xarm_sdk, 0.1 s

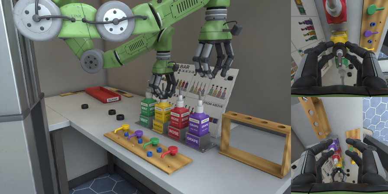R 497 -179 1100, 0 0 -100, -96 -29 0, 32, tips 18 -24 146, 18 24 146, -18 24 146, -18 -24 147. L 422 112 965, 0 0 -100, -93 -36 0, 26, tips 18 21 146, 18 -22 147, -18 -22 147, -18 22 147. Base. Camera 164 -818 1220, 18 95 -27, 98 -20 -3
right.set_servo_cartesian([496.7, -179.0, 1100.0, -180.0, 0.1, -73.0])
right.set_gripper_position(215)
right.move_thumb(18.1, -23.7, 146.3)
right.move_index(18.4, 24.1, 146.1)
right.move_middle(-18.4, 23.6, 146.1)
right.move_ring(-18.4, -23.6, 146.9)
left.set_servo_cartesian([422.3, 111.7, 965.2, 179.8, 0.2, -69.2])
left.set_gripper_position(178)
left.move_thumb(18.5, 20.7, 146.3)
left.move_index(18.4, -21.7, 146.6)
left.move_middle(-18.4, -21.8, 146.5)
left.move_ring(-18.4, 21.7, 146.6)
base.move(0.0, 0.0, 0.0)

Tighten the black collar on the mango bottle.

right.set_servo_cartesian([496.6, -179.0, 1100.0, -180.0, 0.0, -73.0])
right.set_gripper_position(216)
right.move_thumb(18.1, -23.6, 146.3)
right.move_index(18.4, 24.7, 146.1)
right.move_middle(-18.4, 23.4, 146.0)
right.move_ring(-18.4, -23.5, 146.7)
left.set_servo_cartesian([422.3, 112.2, 964.0, 179.7, 0.2, -77.7])
left.set_gripper_position(35)
left.move_thumb(18.5, 14.2, 144.3)
left.move_index(18.4, -11.1, 143.5)
left.move_middle(-18.4, -12.3, 143.4)
left.move_ring(-18.4, 11.6, 143.5)
base.move(0.0, -0.1, 0.0)
